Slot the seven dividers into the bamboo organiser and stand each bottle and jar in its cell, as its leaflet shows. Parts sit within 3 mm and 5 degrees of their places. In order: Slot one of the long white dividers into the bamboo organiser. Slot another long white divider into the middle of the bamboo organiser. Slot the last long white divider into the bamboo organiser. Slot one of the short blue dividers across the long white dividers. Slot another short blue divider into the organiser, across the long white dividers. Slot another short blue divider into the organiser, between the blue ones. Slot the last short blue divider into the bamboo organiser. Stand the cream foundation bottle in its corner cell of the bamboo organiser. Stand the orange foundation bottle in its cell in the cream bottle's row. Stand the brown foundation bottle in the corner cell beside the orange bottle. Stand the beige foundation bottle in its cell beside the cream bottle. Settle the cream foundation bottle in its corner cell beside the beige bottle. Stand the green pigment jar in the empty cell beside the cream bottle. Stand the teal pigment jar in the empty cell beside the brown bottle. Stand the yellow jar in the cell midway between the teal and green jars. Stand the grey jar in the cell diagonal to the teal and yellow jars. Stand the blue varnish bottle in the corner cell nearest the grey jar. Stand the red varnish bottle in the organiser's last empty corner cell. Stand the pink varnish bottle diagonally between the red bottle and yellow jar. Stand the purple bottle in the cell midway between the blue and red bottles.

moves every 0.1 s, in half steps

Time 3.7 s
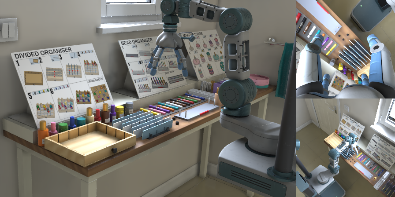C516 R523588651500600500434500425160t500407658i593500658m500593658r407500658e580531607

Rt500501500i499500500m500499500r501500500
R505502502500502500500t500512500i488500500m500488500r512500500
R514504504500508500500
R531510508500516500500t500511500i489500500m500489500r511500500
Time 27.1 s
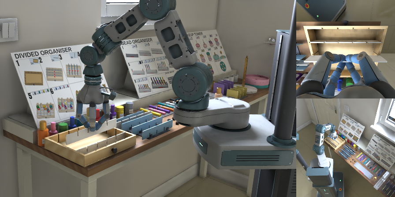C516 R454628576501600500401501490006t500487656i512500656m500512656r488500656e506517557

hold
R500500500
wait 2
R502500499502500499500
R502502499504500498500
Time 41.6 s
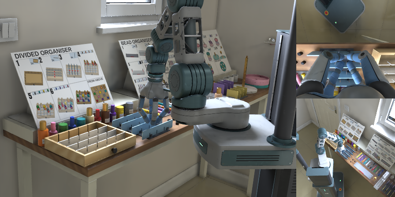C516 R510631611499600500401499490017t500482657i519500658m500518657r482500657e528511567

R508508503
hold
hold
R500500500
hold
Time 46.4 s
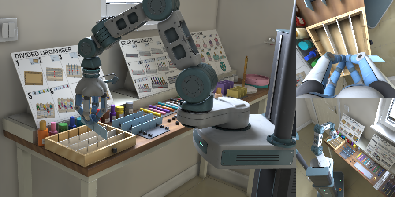C516 R451621575501600500485501401005t500488657i512500657m500513657r487500657e509517553

R435500458499462503500
R441504461501466502500
R454514468500474500500
R465526478498482501500
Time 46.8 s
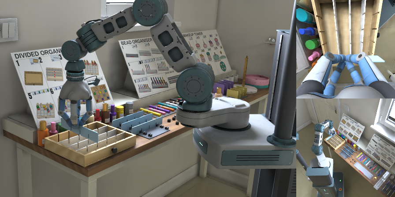C516 R440623567501600500507500400005t500488657i512500657m500513657r487500657e501521552

R481528490499490503500
R494524497
hold
R500504500
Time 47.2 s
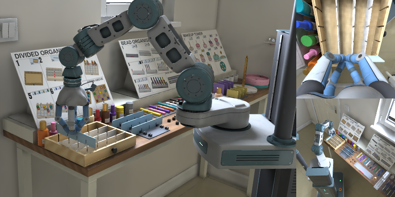C516 R438627566500600500510500401005t500488657i512500657m500513657r487500657e497523552

R501500502
hold
hold
hold
R503498501502498504500
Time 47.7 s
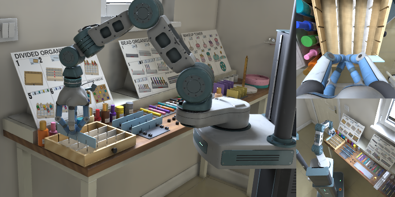C516 R438628566500600500510500400005t500488657i512500657m500513657r487500657e498523552

R505498502506498506500
hold
R502502499
R498508501
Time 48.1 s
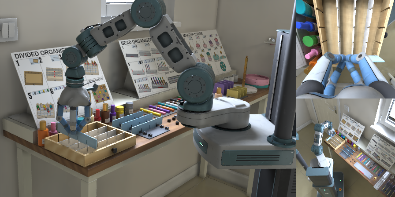C516 R439627566497600503511503401005t500488657i512500657m500513657r487500657e499522551

R500514500
R502510499
R504506498
R504506498
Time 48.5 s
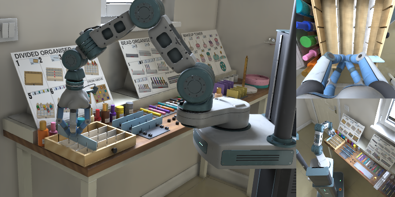C516 R439630566497600503511503401005t500488657i512500657m500513657r487500657e499523551

R502510499499500498500
R498516501498500496500
R498518501497500495500
R498518501
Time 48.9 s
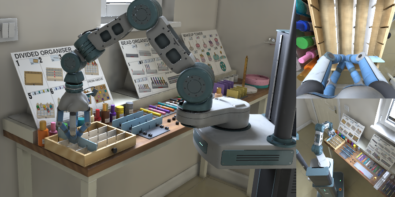C516 R439633566499600502511502401005t500488657i512500657m500512657r487500657e496524552

R498518501497500499500
R498520501
R501522502
R500518500
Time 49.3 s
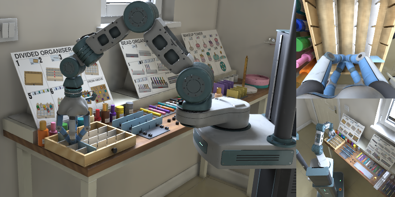C516 R439637566500600500511500401005t500488657i512500657m500512657r487500657e494527553

R500512500
hold
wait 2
Rt500504498i494500497m500495497r506500497
Rt500499500i501500500m500501500r499500500
